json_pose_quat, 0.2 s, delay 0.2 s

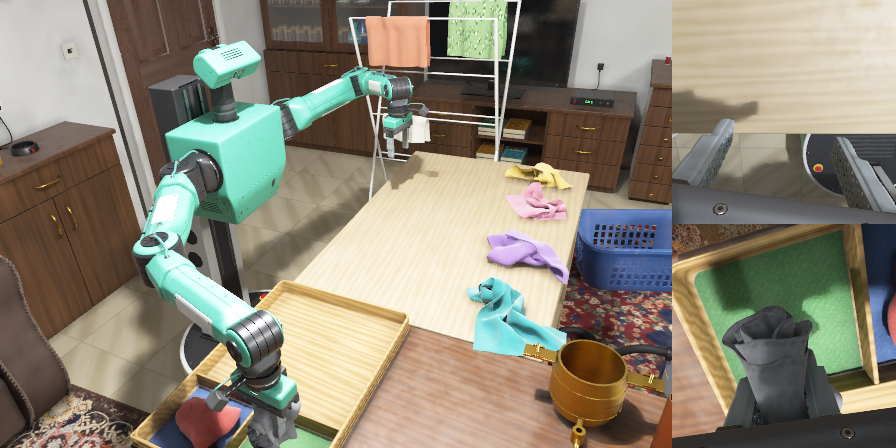R 644 -722 886, 0 0 -100, -100 10 0, 26. L 467 365 963, -1 1 -100, -19 -98 -1, 80. Base. Camera 1082 -1212 1668, -42 75 -51, 89 45 -7
{"right": {"position": [0.644, -0.722, 0.886], "rotation": [0.001, 0.671, -0.742, 0.000], "gripper": 0.026}, "left": {"position": [0.467, 0.365, 0.963], "rotation": [0.003, -0.995, 0.096, 0.003], "gripper": 0.080}, "base": [0.000, 0.000, 0.000]}

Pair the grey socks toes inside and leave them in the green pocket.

{"right": {"position": [0.644, -0.722, 0.881]}}
